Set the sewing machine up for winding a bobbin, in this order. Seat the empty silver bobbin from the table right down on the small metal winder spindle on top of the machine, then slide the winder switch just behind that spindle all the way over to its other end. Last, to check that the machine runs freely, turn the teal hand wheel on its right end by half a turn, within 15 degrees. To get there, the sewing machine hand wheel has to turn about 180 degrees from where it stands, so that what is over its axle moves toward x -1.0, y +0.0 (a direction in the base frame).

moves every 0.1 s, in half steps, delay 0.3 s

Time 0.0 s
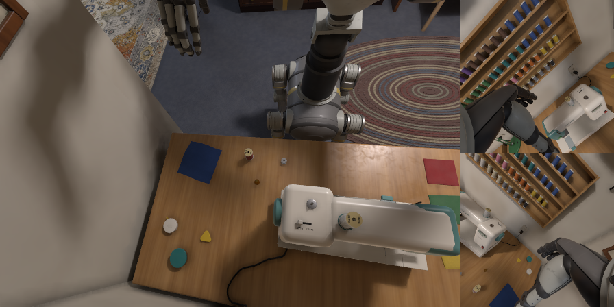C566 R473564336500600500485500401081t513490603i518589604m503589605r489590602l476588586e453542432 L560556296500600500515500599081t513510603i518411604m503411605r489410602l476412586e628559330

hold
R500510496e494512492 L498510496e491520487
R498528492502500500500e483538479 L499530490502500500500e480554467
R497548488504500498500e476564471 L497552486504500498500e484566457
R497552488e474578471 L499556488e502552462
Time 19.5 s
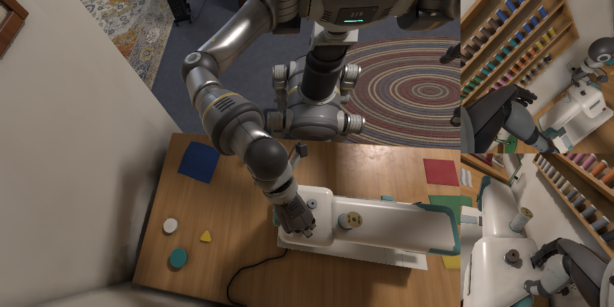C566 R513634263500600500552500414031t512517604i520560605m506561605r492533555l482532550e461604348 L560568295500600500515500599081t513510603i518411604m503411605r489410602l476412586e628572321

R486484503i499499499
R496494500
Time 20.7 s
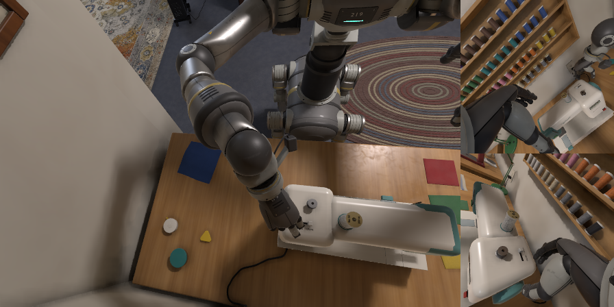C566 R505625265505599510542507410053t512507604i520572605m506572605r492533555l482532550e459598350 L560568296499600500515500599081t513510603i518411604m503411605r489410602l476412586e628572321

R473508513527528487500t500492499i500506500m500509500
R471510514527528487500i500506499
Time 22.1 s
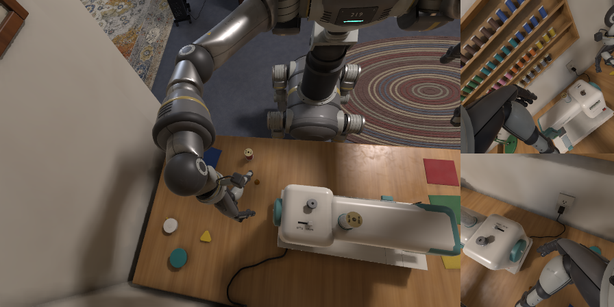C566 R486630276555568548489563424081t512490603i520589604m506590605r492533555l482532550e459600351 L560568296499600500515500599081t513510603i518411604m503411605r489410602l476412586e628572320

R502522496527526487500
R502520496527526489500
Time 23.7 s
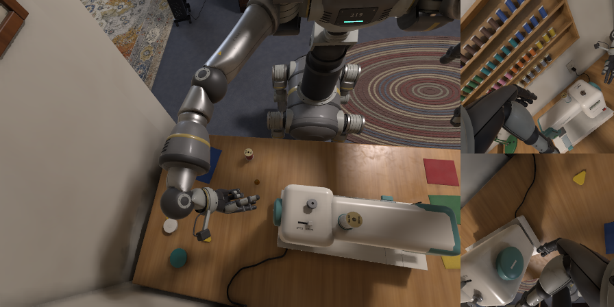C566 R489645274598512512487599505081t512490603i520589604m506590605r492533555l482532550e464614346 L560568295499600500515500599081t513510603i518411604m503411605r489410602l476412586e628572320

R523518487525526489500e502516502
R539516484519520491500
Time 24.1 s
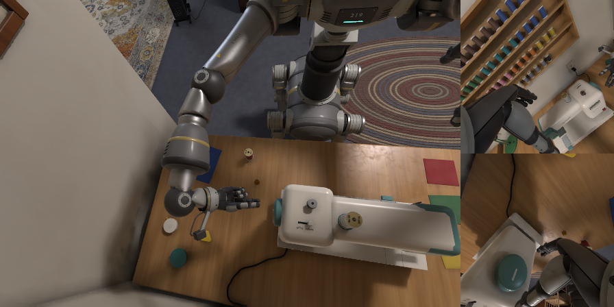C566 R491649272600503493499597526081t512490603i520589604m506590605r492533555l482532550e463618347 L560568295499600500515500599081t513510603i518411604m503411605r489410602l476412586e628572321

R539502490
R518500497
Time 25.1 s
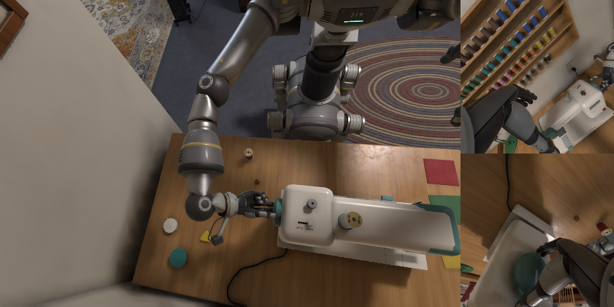C566 R502651268599500485505594534081t512492604i520587605m505588605r492533555l482532550e465620346 L560568295499600500515500599081t513510603i518411604m503411605r489410602l476412586e628572320

Rt500504500i500495500m500495500
Rt501500500i500501500m500499500
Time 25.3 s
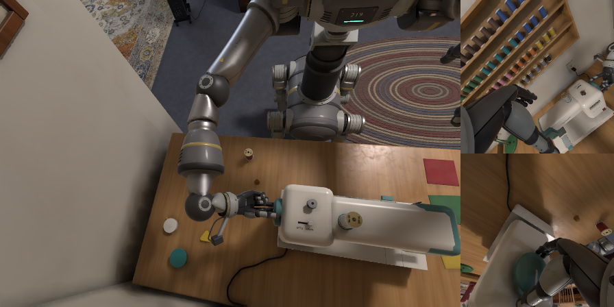C566 R502651268599500485505594534072t512497605i520582605m505581605r492533555l482532550e465620346 L560568295499600500515500599081t513510603i518411604m503411605r489410602l476412586e628572320

Rt501513501i499495501m500493500r500500499
Rt501527499i499487501m500487499r500500498l500500498
Rt501534497i499484501m500483498r500500497l501500498
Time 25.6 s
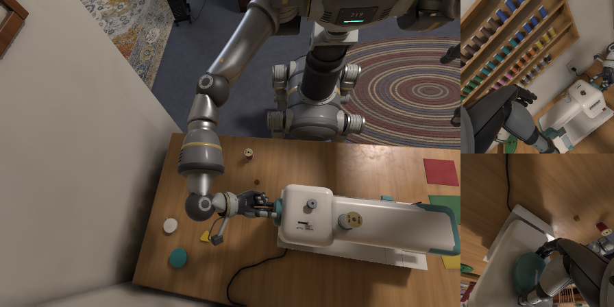C566 R502651268599500485505594534067t513499605i520579605m505579605r492533555l482532550e465620346 L560568295499600500515500599081t513510603i518411604m503411605r489410602l476412586e628572320

Rt501532497i499485500l501500498
Rr500500498l501500498
Rt501530497r500500498l500500498
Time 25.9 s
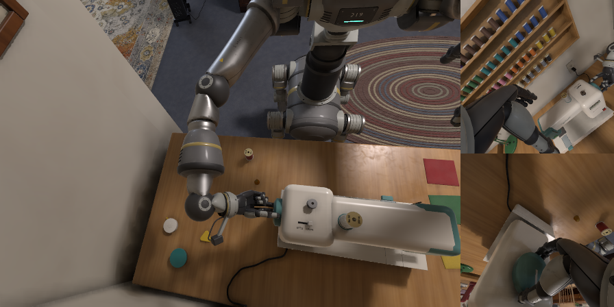C566 R502651268599500485505594534063t513502605i520577606m505577605r492533554l482532549e465620346 L560568295499600500515500599081t513510603i518411604m503411605r489410602l476412586e628572321

Rr500500498l500500498
R500500500496500500500i499486500r500500498l500500498
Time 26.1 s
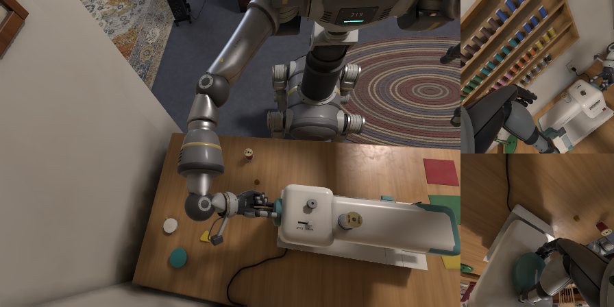C566 R502651268599500485505594534062t513502605i520577606m505577605r492533551l483532546e465620346 L560568295499600500515500599081t513510603i518411604m503411605r489410602l476412586e628572320

R500500500484500503500t501529497m500485498r500500498
R500500500466500506500i499487500l500501499
R500500500443500509500r499501499l500501499
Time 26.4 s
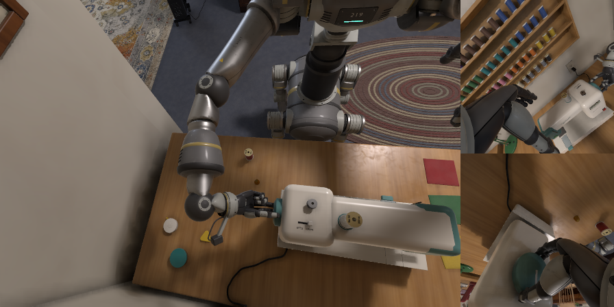C566 R502651268599500485505594533062t513502605i520577606m505577605r492533550l483532545e465620346 L560568295499600500515500599081t513510603i518411604m503411605r489410602l476412586e628572320

R500500500427500512500e443510563
R500500500413500513500
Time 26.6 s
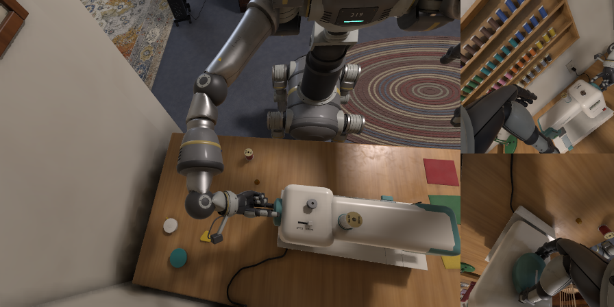C566 R502651268599500485503598522063t512502605i520577606m505577605r492533549l482533544e461621350 L560568295499600500515500599081t513510603i518411604m503411605r489410602l476412586e628572321

R500500500403500515500t502527498r500501499l500501499
R500500500399500517500
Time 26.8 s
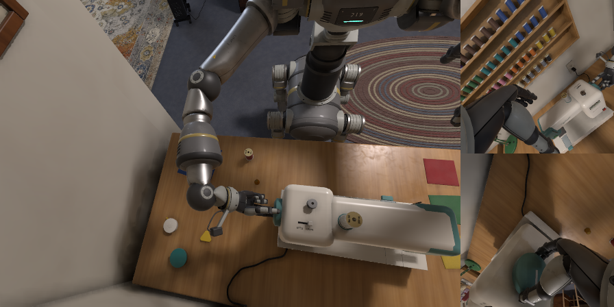C566 R502651268599500485499600496062t512502605i520577606m505577605r492534549l482533544e455622356 L560568295499600500515500599081t513510603i518411604m503411605r489410602l476412586e628572320

R502500500399502517500t502527498i499488500m500486498r500501499e481552559
R502500500401502515500t502526498m500487498r500501499l500501499
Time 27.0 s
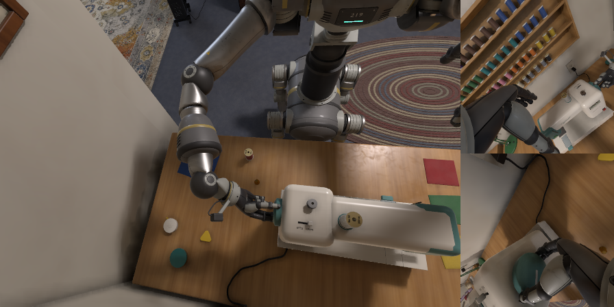C566 R502651268599500485494592461063t512502605i520577606m505577605r491534548l482534544e450625363 L560568295499600500515500599081t513510603i518411604m503411605r489410602l476412586e628572320

R502500500403500515500i499489500
R502500498403500515500t502524498r500501499
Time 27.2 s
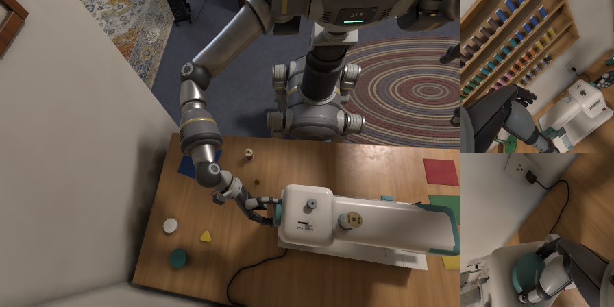C566 R502651268599500485489571431063t513502605i520577606m505577605r492535548l482534543e448631370 L560568295499600500515500599081t513510603i518411604m503411605r489410602l476412586e628572320

R502500498403500515500t501523499m500487499
R502500500401500513500t502522499i499490500m500488499e586610497
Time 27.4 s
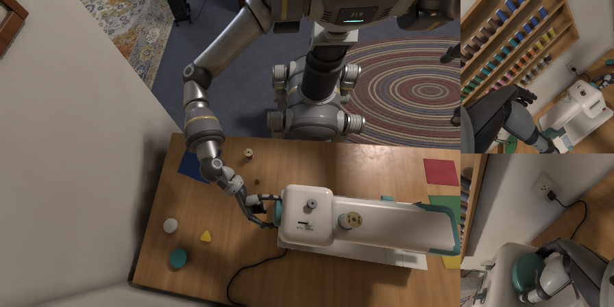C566 R502651268599501485486542410063t513502605i520577606m505577605r492535547l482535542e449639374 L560568295499600500515500599081t513510603i518411604m503411605r489410602l476412586e628572321

R500500500399500513500t502521499i499491500m500489499
R500500500397500514500t502520499e615568452
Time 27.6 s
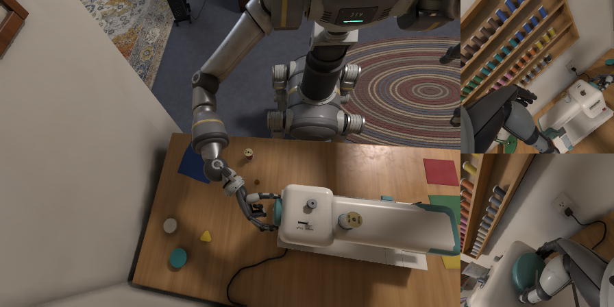C566 R502651268599501485485507401063t512502605i520577606m505577605r492536547l482535542e456651376 L560568295500600500515500599081t513510603i518411604m503411605r489410602l476412586e628572320

R500502500399500515500i499492500m500490499
R500502500405500513500t502518500i499493501
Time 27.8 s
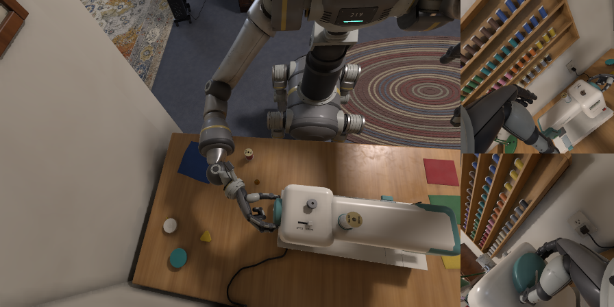C566 R502651268599501485486470406063t512502605i520577606m505577605r492536546l482535542e466661374 L560568295499600500515500599081t513510603i518411604m503411605r489410602l476412586e628572320

R500502500413500513500t501517500m500491500
R502500500433500510500t501516500i500493500m500492499
